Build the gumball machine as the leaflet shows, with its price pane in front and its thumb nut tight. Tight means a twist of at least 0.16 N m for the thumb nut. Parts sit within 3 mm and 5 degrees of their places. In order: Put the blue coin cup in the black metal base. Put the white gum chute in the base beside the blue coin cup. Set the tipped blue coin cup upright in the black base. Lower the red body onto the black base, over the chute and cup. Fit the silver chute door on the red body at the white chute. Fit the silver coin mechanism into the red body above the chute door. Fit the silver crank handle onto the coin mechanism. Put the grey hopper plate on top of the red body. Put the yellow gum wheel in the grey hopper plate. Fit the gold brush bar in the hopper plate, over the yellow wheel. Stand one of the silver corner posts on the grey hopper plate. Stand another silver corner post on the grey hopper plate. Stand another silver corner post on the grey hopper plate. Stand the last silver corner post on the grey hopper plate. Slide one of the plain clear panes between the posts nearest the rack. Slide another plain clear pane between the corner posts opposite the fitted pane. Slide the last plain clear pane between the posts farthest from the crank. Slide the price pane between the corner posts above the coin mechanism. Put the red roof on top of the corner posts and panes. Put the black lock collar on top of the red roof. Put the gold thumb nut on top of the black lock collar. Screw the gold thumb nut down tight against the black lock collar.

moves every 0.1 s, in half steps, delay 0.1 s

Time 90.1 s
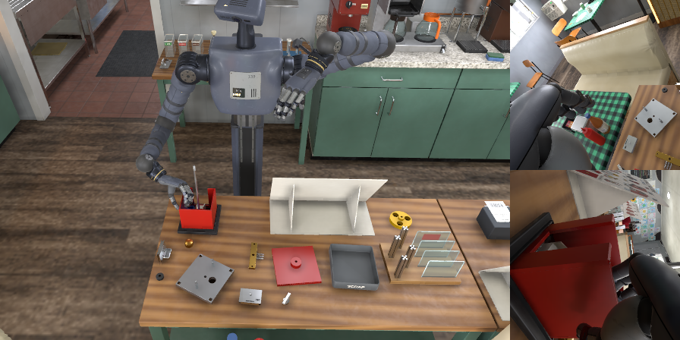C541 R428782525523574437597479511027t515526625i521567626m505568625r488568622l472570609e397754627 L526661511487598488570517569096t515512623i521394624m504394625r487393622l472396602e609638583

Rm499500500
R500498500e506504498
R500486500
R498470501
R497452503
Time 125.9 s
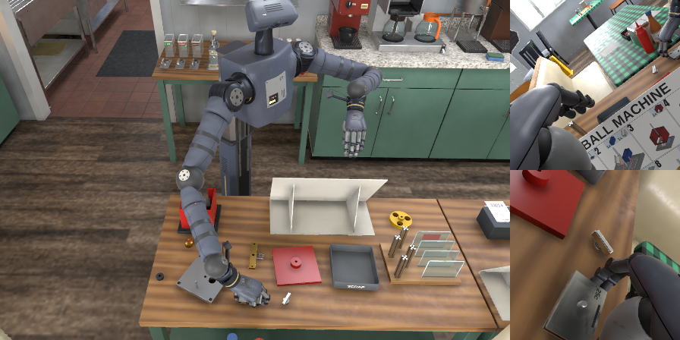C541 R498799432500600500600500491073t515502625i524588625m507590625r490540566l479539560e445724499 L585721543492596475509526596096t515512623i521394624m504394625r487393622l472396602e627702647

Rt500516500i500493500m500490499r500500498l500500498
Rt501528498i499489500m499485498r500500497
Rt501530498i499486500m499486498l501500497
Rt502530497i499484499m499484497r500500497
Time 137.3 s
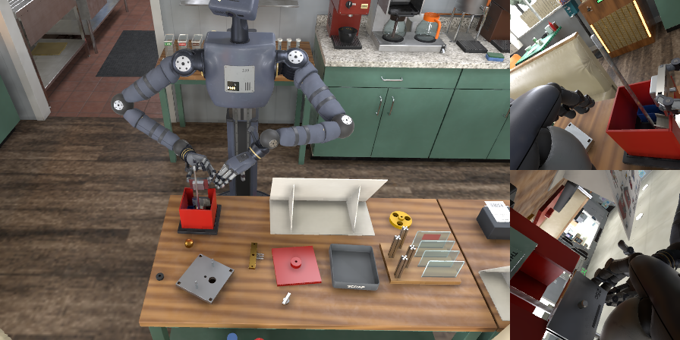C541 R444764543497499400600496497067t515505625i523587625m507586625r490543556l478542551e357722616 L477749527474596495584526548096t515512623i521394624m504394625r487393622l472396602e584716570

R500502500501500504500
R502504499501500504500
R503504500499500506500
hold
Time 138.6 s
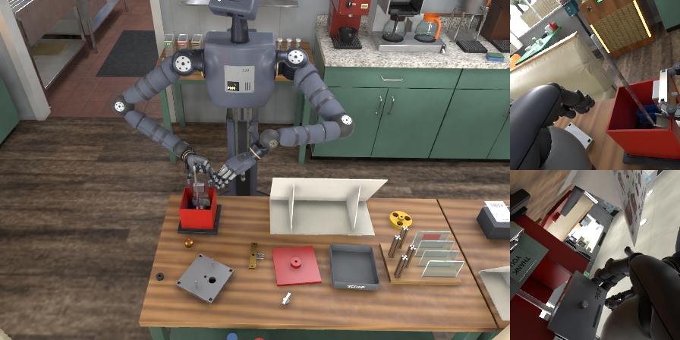C541 R445768543497498400600500497067t515505625i523587625m507587625r490543556l478542551e358724616 L477750527473596495584526548096t515512623i521394624m504394625r487393622l472396602e584716570

R503510500
R503506500
R502502499
hold
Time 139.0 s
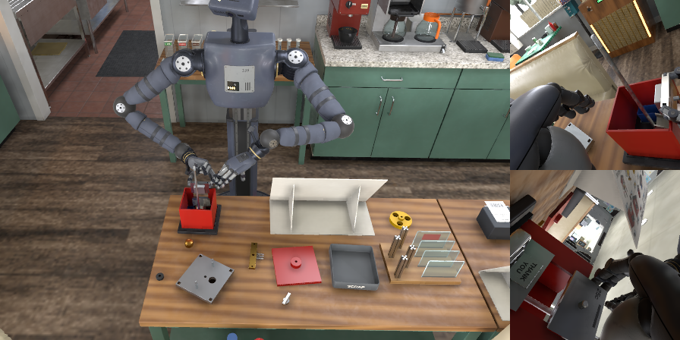C541 R445769543497499400600500497067t514505625i523586625m507586625r490543556l478542551e359725616 L477750527474596495584526548096t515512623i521394624m504394625r487393622l472396602e584716570

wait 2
Rt501515500i500492500m500492499
Rt500501500i500500501m500499500
Rt500499500i500502500m500502500
Rt499498500i499503500m500503500
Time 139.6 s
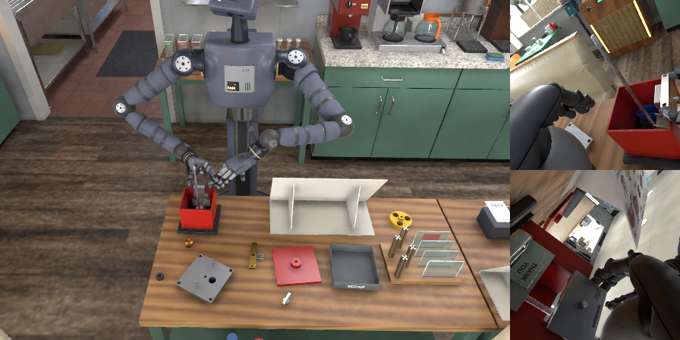C541 R445769543497499400600500497070t515503625i524588626m507587626r490543556l478542551e359725616 L477750527474596495584526548096t515512623i521394624m504394625r487393622l472396602e584716570

Rt499497500i500503499m500504500
Rt500492500i500509500m500510500r500499502l500499501
Rt500493500i500509500m500510500r500500504l500499504
Ri500507500m499507500r500499505l500499503
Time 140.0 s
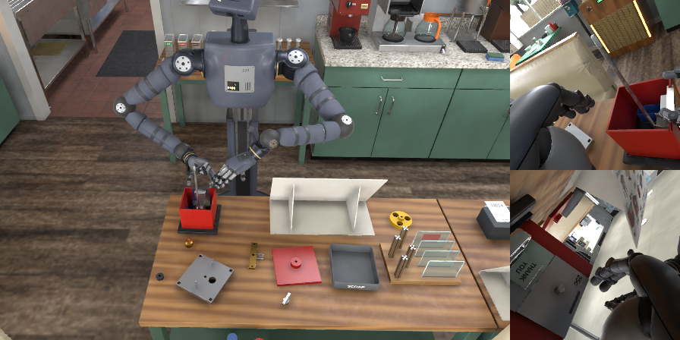C541 R445769543497498400600500497083t515497625i523595626m507595626r490542557l478541552e359725616 L477749527473596495584526548096t515512623i521394624m504394625r487393622l472396602e584716570

Rr500499503l501499505
Rr500497504l500500503
Rl500500503
Rr500498503l500500502
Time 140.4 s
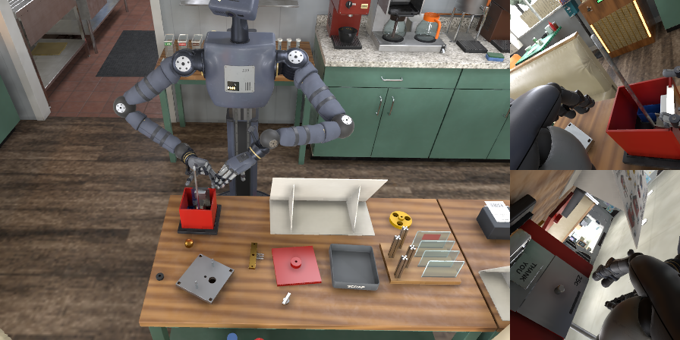C541 R445769543497499400600500497090t515494625i523599625m506599626r490540562l478540557e359725616 L477750527473596495584526548096t515512623i521394624m504394625r487393622l472396602e584716570

Rr500500502
hold
Rr500501501l501499501
Rr500501501
hold
R498502501r500500501
hold
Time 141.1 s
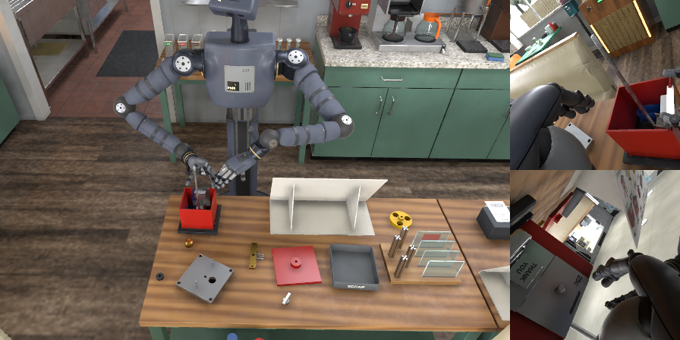C541 R445769543497499400600500497090t515494625i523599625m506599626r490540566l479539559e359725616 L477750527473596495584526548096t515512623i521394624m504394625r487393622l472396602e584716570

hold
hold
R498490520 L503492503
R493480536500502500500 L504482505500498500500
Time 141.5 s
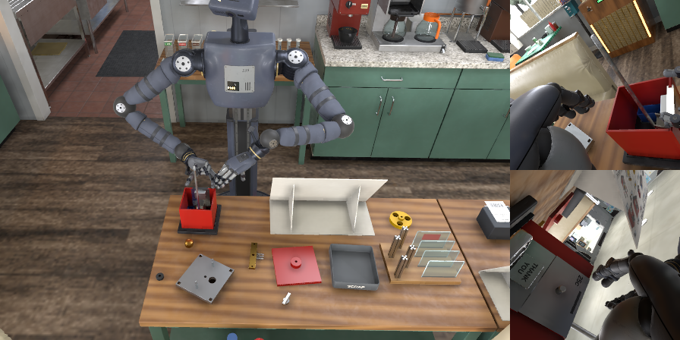C541 R445769544497499400600500497090t515494625i523599625m506599626r490540566l479539559e358724617 L477749527473596495584526548096t515512623i521394624m504394625r487393622l472396602e584715570

R479470532508508494500 L507472505
R463462514514514486500 L508468507500498500500
R444464504519516482500 L508464509499496498500
R431470497521516481500 L508462509499496498500
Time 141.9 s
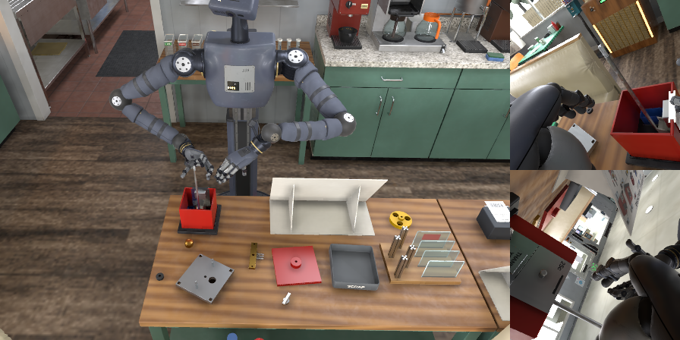C541 R436762549489509401599492488090t515494625i523599625m506599626r490540566l479539559e353716622 L478742529474596493583526549096t515512623i521394624m504394625r487393622l472396602e586713570

R433480493521518481500 L508464509500496500500e510478497
R444488491520518484500 L506468511
R469494494512510490500 L505480506499498498500
Re500500516
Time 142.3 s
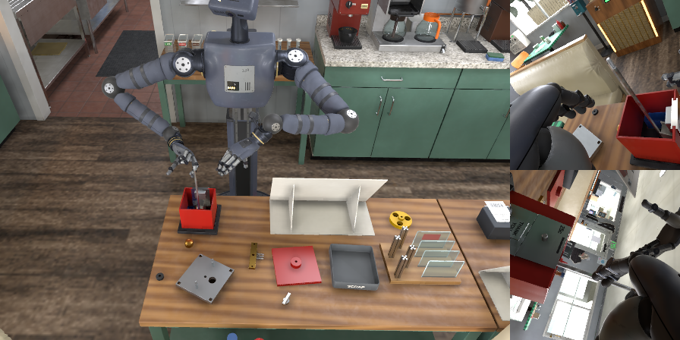C541 R424760548480524405595483476090t515494625i523599625m506599626r490540566l479539559e349705624 L480736531475596492582526551096t515512623i521394624m504394625r487393622l472396602e588709569

Re503514526 L500500500
Re504516527
Re504516527
R500498500e505516529
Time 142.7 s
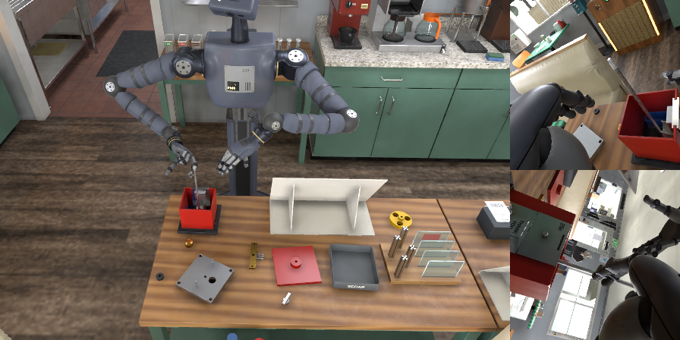C541 R424760547480524405595483475090t515494625i523599625m506599626r490540566l479539559e349709630 L480736531475596492582526551096t515512623i521394624m504394625r487393622l472396602e588709569

Re507516531
Re509518534
Re510520535
Re513522538
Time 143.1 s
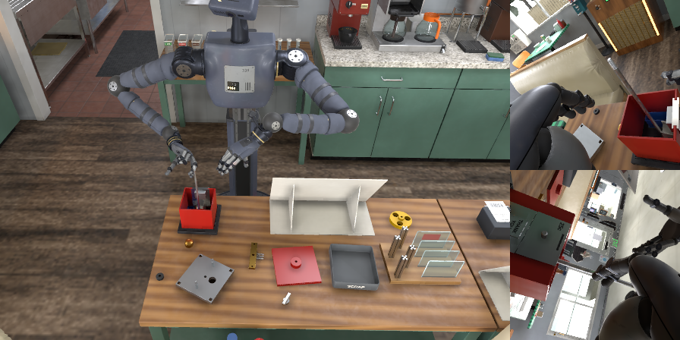C541 R424759547480524405595483475090t515494625i523599625m506599626r490540566l479539559e351712637 L480736531475596492582526551096t515512623i521394624m504394625r487393622l472396602e588709569

Re517524543
Re521526545
Re526530548
Re531534552
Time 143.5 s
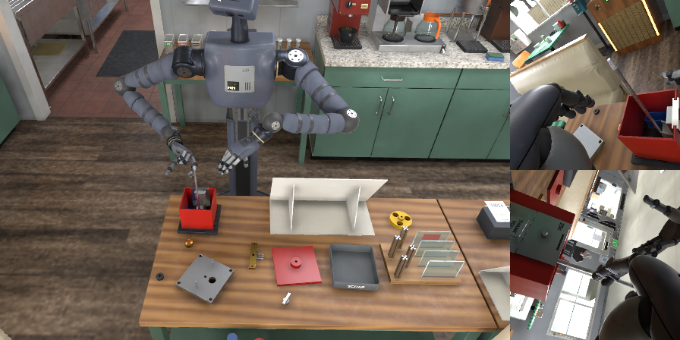C541 R424759547480524405595483475090t515494625i523599625m506599626r490540566l479539559e355718647 L480736531475596492582526551096t515512623i521394624m504394625r487393622l472396602e588709569

Re535536554
Re541536554
Re548538554
Re551538551
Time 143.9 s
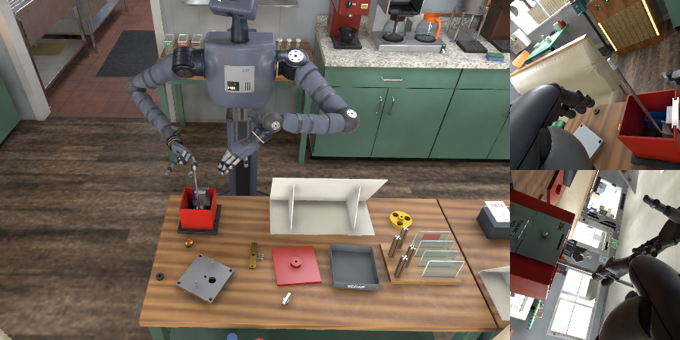C541 R424759547480524405595483475090t515494625i523599625m506599626r490540566l479539559e364726659 L480735531475596492582526551096t515512623i521394624m504394625r487393622l472396602e588709569

Re551534544
Re545528533
R492498496505504496500t500506500i500492500m500493500 L503492503
R473496491511512488500t500511500i500488500m500489500e609556556 L509478505500498500500
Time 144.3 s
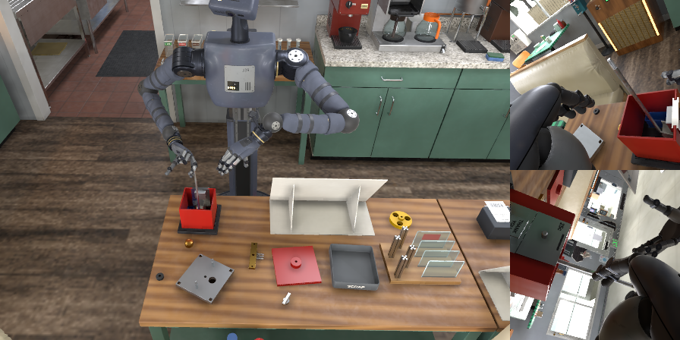C541 R423760547479526406595482474087t515496625i523597626m506598626r490540566l479539559e377734669 L480735531475596492582526551096t515512623i521394624m504394625r487393622l472396602e588709569

R457494491517516483500i500489500m500489500 L513466507500496500500
R453494489522518482500t500509500i500489500m500488500e629560520 L512462508
R453496486523518481500t500510500i500488500m500488500 L508462509499496498500
R452498482522518480500t500510500i500489500m500488500e571542474 L506462508499496498500
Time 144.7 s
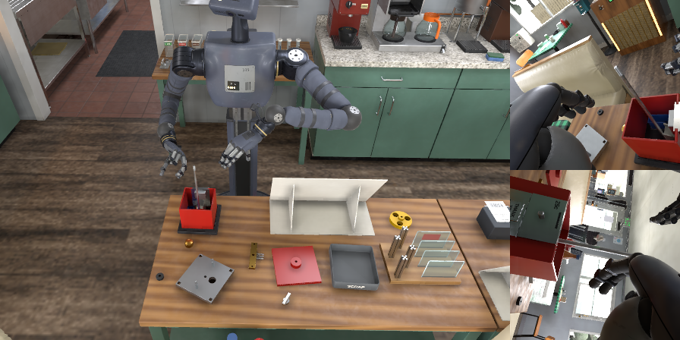C541 R413759545472543414588475459059t515508625i523582626m506582626r490540566l479539559e402746674 L483727533475596491581526553096t515512623i521394624m504394625r487393622l472396602e590705569

R451498480522518480500t500509500i500490500m500489500 L506464508
R454498481522518482500t500509500i500495500m500494500e516528459 L506472508500498500500
R457496481522518482500t500501499m500498499e498522456 L503484507
R458494480521520481500t501510498i500493499m500493498r500500498l500500499 L500492503
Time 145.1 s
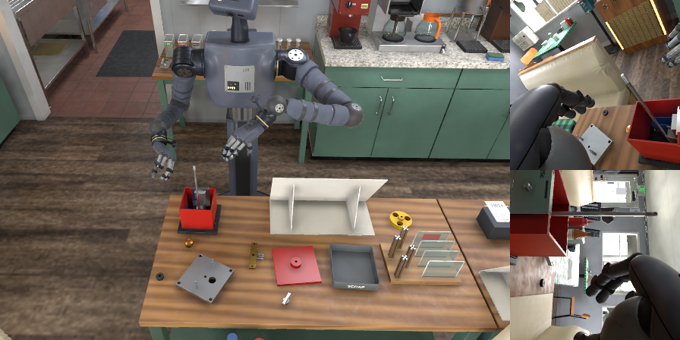C541 R403759541469561427577471443039t515519625i523573626m506573626r490540566l479539559e407753665 L484721534476597490580526555096t515512623i521394624m504394625r487393622l472396602e591702569

R457496478521520481500t500503500i500499500m500499500r500501500l500500501
R457496478522518480500t501510499i500496499m500496499r500500499l500500499 L500500500
R456496477523518481500t500499501i500503501m500503501r500500501l500500501
R455498472522518482500i500502500
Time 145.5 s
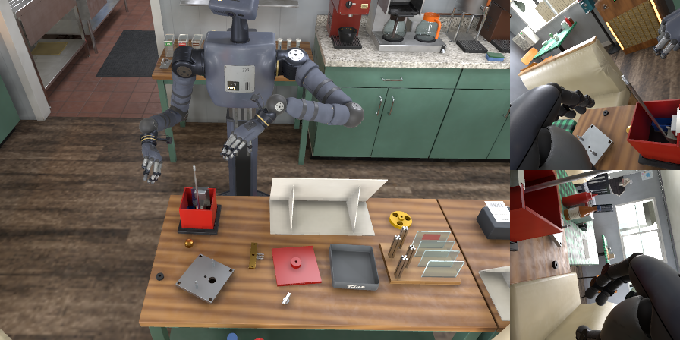C541 R393759537470576443563471428029t515525624i523569625m506569625r490540565l479539559e406757652 L484721534476597490580526555096t515512623i521394624m504394625r487393622l472396602e591702569

R455500469522518482500
R456502471521518481500
R456504471521518481500e481502431
R458506470522518482500
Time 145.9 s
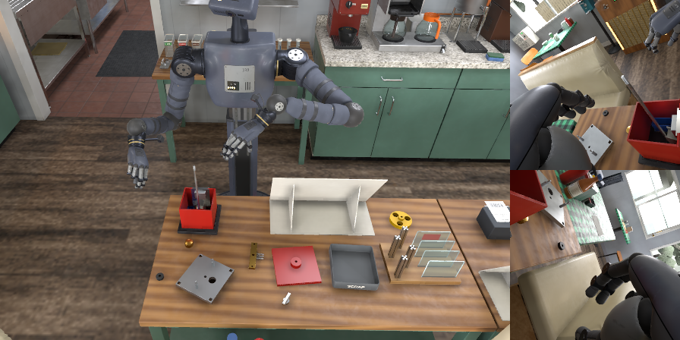C541 R383760531475588460549476416035t515522625i523572625m506572625r490540566l479539560e401758637 L484721534476597490580526555096t515512623i521394624m504394625r487393622l472396602e591702569

R458506467522518482500
R456508464522518482500
R454508462522518482500
R456508461521518481500
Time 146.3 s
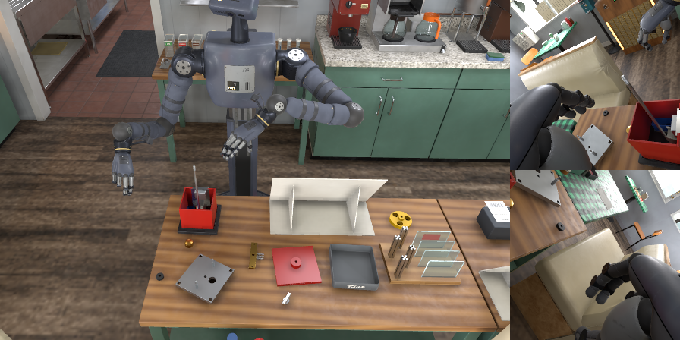C541 R374763524484596479534485407035t515522625i523572625m506572625r490540566l479539560e394755621 L484721534476597490580526555096t515512623i521394624m504394625r487393622l472396602e591702569

R459508459521518481500
R459510456520518484500
R463510460519516485500
R471506470513512487500
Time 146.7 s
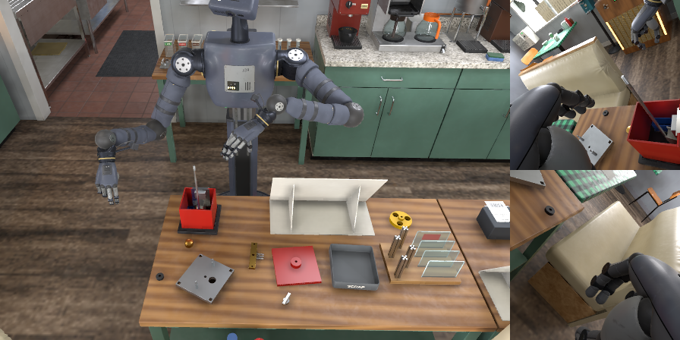C541 R365765516496600496520497402035t515522625i523572625m506572625r490540566l479539560e389749606 L484721534476597490580526555096t515512623i521394624m504394625r487393622l472396602e591702569

R479504481509508492500
hold
R497498500500502500500
hold
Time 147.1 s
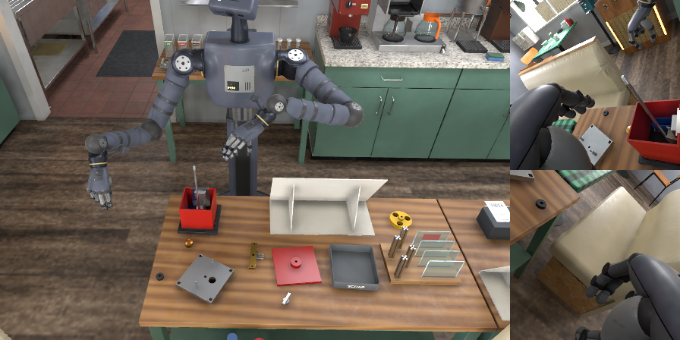C541 R362766513500600500516500401035t515522625i523572625m506572625r490540566l479539560e387747602 L484721534476597490580526555096t515512623i521394624m504394625r487393622l472396602e591702569

hold
Re492498506
Re465488523
R500500500e441474535
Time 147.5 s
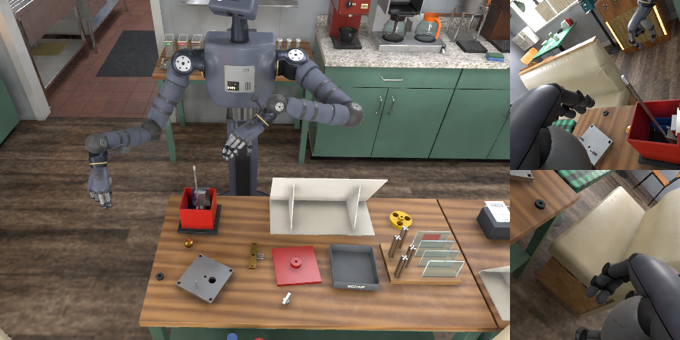C541 R363766513500600500515500401035t515522625i523572625m506572625r490540566l479539560e384745605 L484721534476597490580526555096t515512623i521394624m504394625r487393622l472396602e591702569

Re435464537
Re435458534
Re435452531
Re439448526
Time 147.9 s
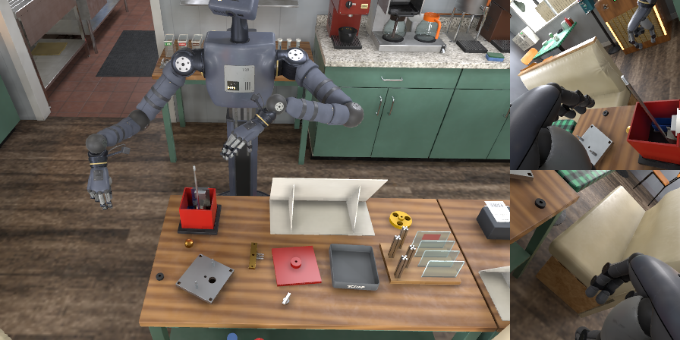C541 R362766513499600500515500401035t515522625i523572625m506572625r490540566l479539560e369736612 L484721535476597490580526555096t515512623i521394624m504394625r487393622l472396602e591702569

Re445442521
Re450438517
Re453436512
Re459436507
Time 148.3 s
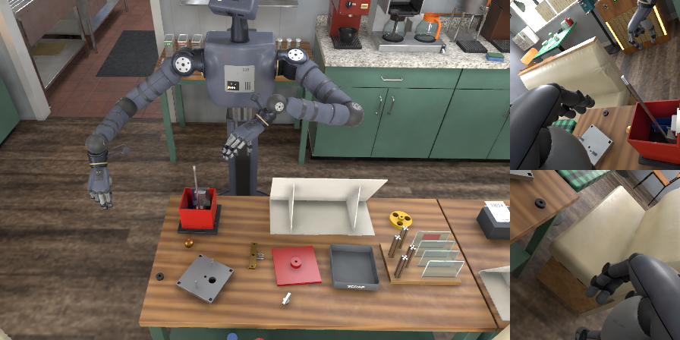C541 R363766513499600500516500401035t515522625i523572625m506572625r490540566l479539560e358723616 L484721535476597490580526555096t515512623i521394624m504394625r487393622l472396602e591702569

R502498499e464438503
Re470440498
Re478444498
Re481448495
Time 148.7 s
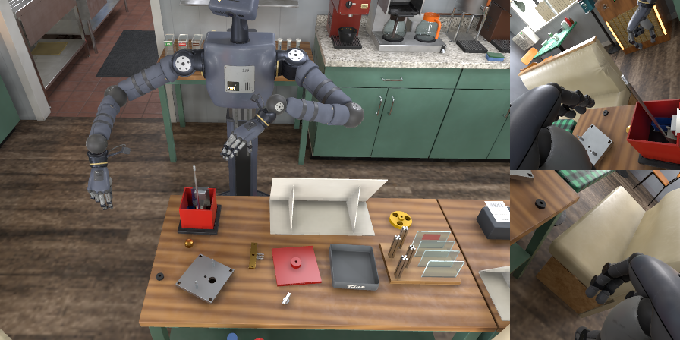C541 R363765513500600500515500401035t515522625i523572625m506572625r490540566l479539560e351710616 L484721534476597490580526555096t515512623i521394624m504394625r487393622l472396602e591702569

R498500501e486460496
R498500501
hold
hold
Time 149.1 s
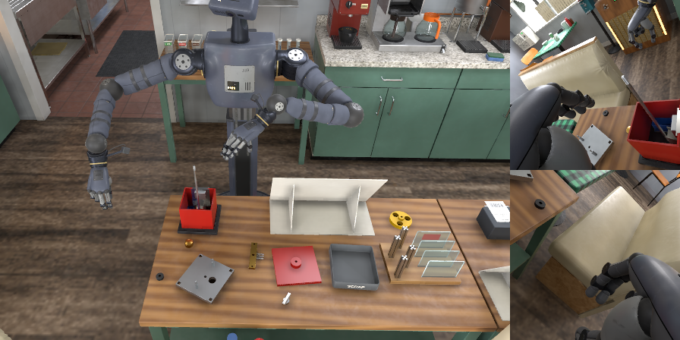C541 R362766513500600500515500401035t515522625i523572625m506572625r490540566l479539560e350704615 L484721534476597490580526555096t515512623i521394624m504394625r487393622l472396602e591702569

hold
B500500501
B502500506
B504500516
B507500527
R505500496 L505500496 B509500537
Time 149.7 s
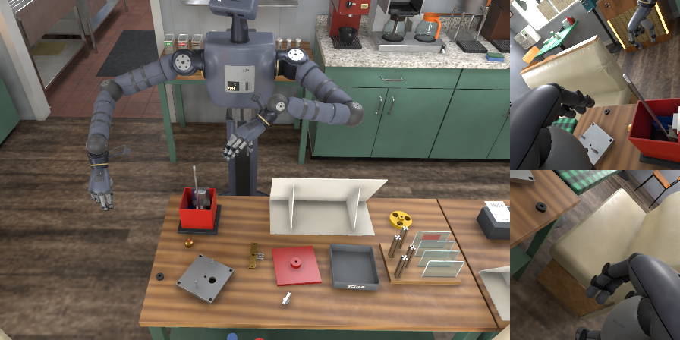C541 R366766509500600500519500402035t515522625i523572625m506572625r490540566l479539560e351705608 L487721534476597490578526557096t515512623i521394624m504394625r487393622l472396602e594702572

B512500546
B514501554
B516501561
R502500499 B518501567
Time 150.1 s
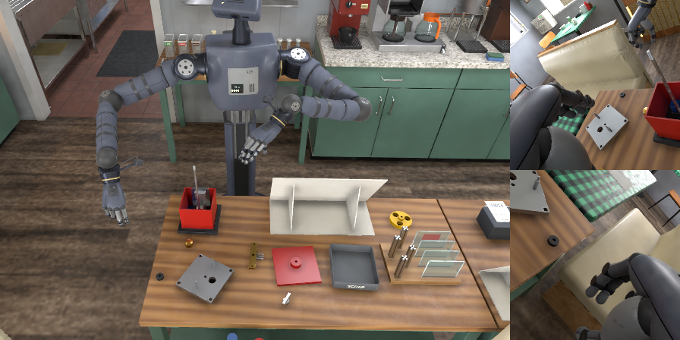C541 R389766487500600500533500406035t515522625i523572625m506572625r490540566l479539560e360705581 L504721530478597486569526568096t515512623i521394624m504394625r487393622l472396602e605702584

L503500500500498500500 B519501572
R504500499 B520502577
B521502579
R503498500500498500500 B521502579
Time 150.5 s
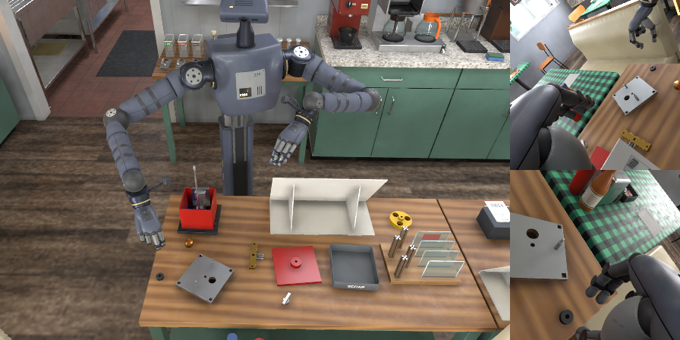C541 R429766461500600500553500415035t515522625i523572625m506572625r490540566l479539560e380705545 L531721529482597481551525582096t515512623i521394624m504394625r487393622l472396602e617702605

B521502578
L500500503 B520502577
B519502573
R500498503 B518501568
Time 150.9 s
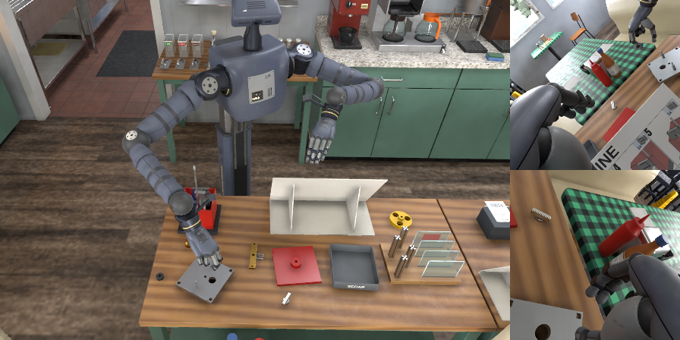C541 R476766444500600500572500431035t515522625i523572625m506572625r490540566l479539560e408705515 L559721534487597478530525592096t515512623i521394624m504394625r487393622l472396602e625702629

B517501561
B515501556
R497500500 L497500500 B513501548
B510501539
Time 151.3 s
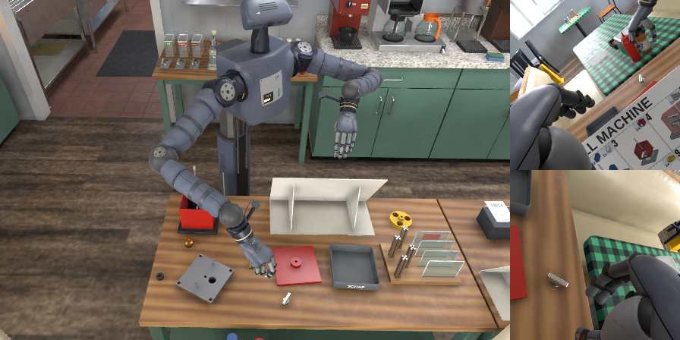C541 R514766440500600500584500446035t515522625i523572625m506572625r490540566l479539560e433705497 L580721543491597476513526596096t515512623i521394624m504394625r487393622l472396602e626702647

R496498501 B508501529
L497498500 B505501519
B503500509
R494500499500502500500 L496498498499502498500
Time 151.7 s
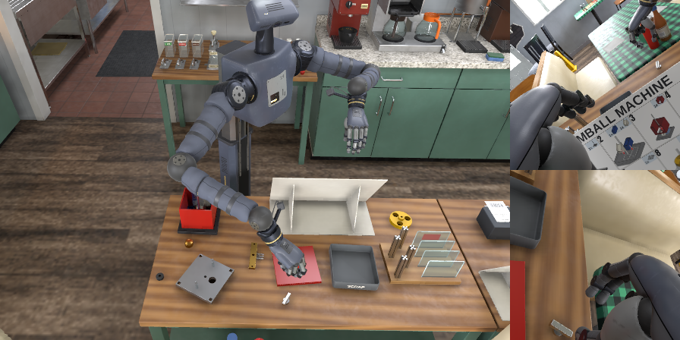C541 R531766440500600500588500452035t515522625i523572625m506572625r490540566l479539560e442705492 L588721548493597475505526597096t515512623i521394624m504394625r487393622l472396602e626702654

hold
hold
hold
hold
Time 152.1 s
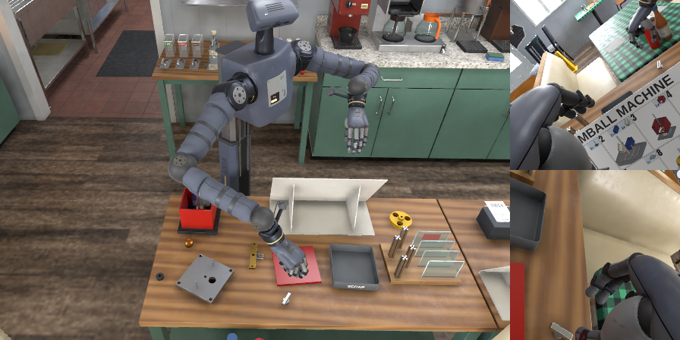C541 R530766439500600500588500452035t515522625i523572625m506572625r490540566l479539560e442705492 L588721548493596474506526596096t515512623i521394624m504394625r487393622l472396602e626702654

R500514497
R499532496
R497550493500502500500
R496560488
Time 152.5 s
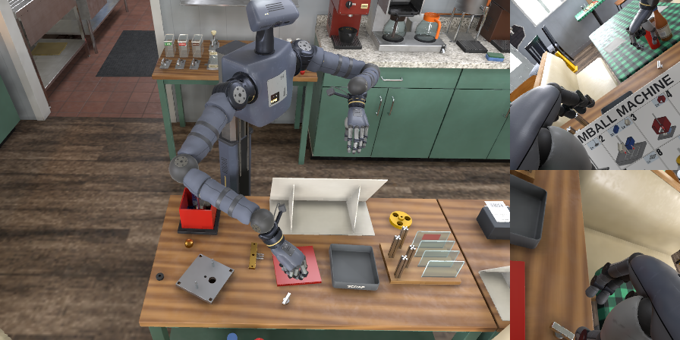C541 R530770439500600500587500451035t515522625i523572625m506572625r490540566l479539560e443708492 L588721548493596474506526596096t515512623i521394624m504394625r487393622l472396602e626702654

R494562487500502500500
R494562487500504500500
R496564488
R495562491499502498500
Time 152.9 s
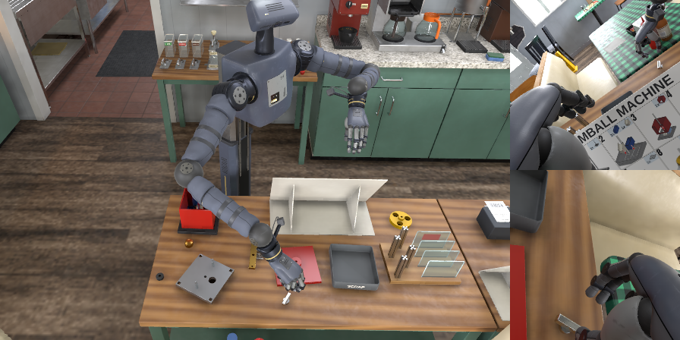C541 R529784436500600500586500449035t515522625i523572625m506572625r490540566l479539560e448715493 L588721548493596474506526596096t515512623i521394624m504394625r487393622l472396602e626702654

R494550492
R497534493
R499516496
R499504498498502501500
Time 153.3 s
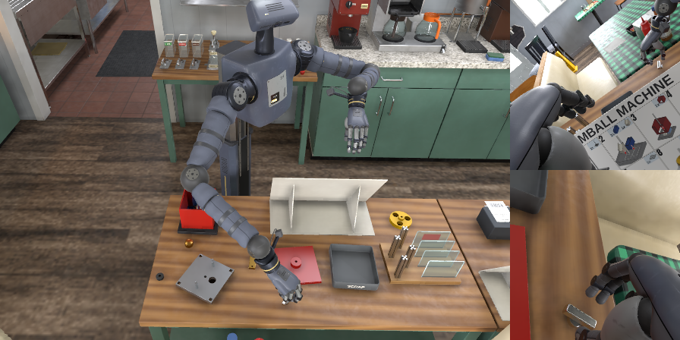C541 R528794434500600500586500449035t515522625i523572625m506572625r490540566l479539560e451719495 L588721548493596474506526596096t515512623i521394624m504394625r487393622l472396602e626702654

hold
R498500501500500500500
hold
hold
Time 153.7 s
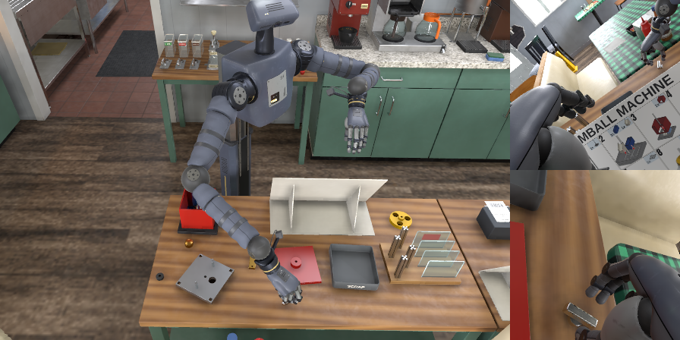C541 R528794434500600500586500449035t515522625i523572625m506572625r490540566l479539560e450719495 L588721548493596474506526596096t515512623i521394624m504394625r487393622l472396602e626702654

R503504500
R503510500
R503516500
R500520500
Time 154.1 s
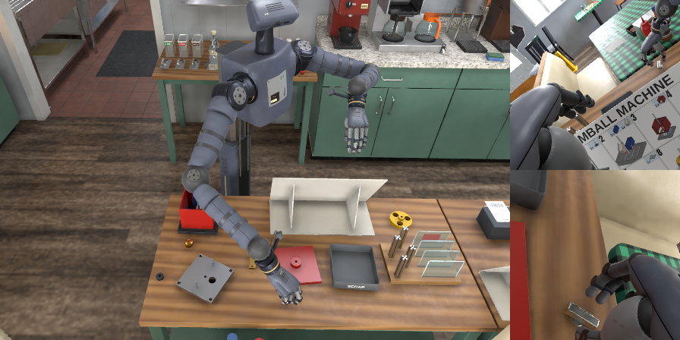C541 R528796434500600500586500449035t515522625i523572625m506572625r490540566l479539560e452721495 L588721548493596474506526596096t515512623i521394624m504394625r487393622l472396602e626702654

R500516500
R500512500
hold
hold
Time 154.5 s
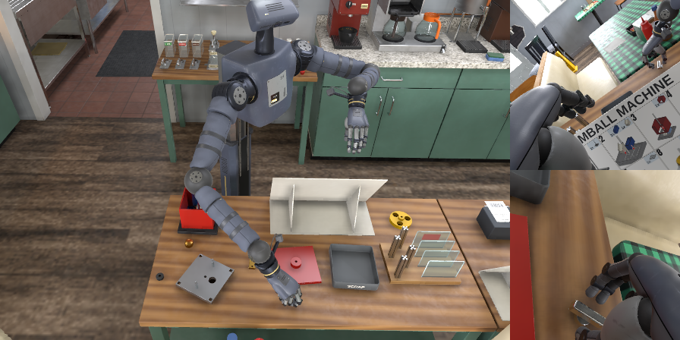C541 R528799434500600500586500449035t515522625i523572625m506572625r490540566l479539560e453722495 L588721548493596474506526596096t515512623i521394624m504394625r487393622l472396602e626702654

hold
R500502500
Rt500505500i500497500m500496500
Rt500506500i500496500m500495500
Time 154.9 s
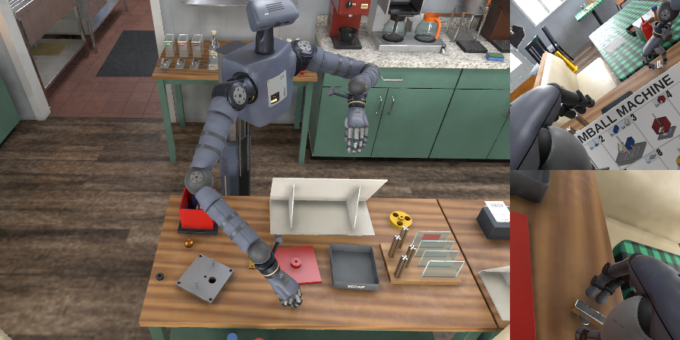C541 R528800434500600500586500449034t515523625i523571625m506571625r490540566l479539560e453722496 L588721548493596474506526596096t515512623i521394624m504394625r487393622l472396602e626702654

Rt500506500i500496500m500495500
R500500500t500506500i500496500m500495500
Rt500505500i500496500m500495500
Rt500505500i500496500m500495500
